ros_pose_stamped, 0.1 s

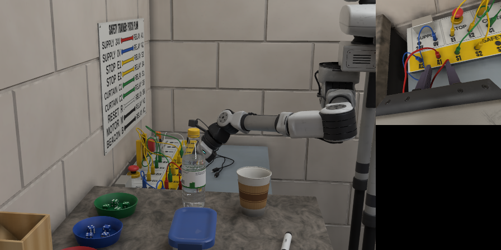R 724 209 114, 67 7 -74, 10 -100 -1, 34. Base. Camera 363 1634 641, 23 -94 -25, -97 -24 0
pose: {position: {x: 0.7236, y: 0.2091, z: 0.1141}, orientation: {x: -0.933, y: -0.045, z: -0.358, w: 0.020}}
gripper: {position: 0.0339}
base: {forward: 0.0000, left: 0.0000, turn_left: 0.000}

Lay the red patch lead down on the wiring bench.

pose: {position: {x: 0.7105, y: 0.2076, z: 0.1287}, orientation: {x: -0.933, y: -0.045, z: -0.357, w: 0.020}}
base: {forward: 0.0000, left: 0.0001, turn_left: 0.000}
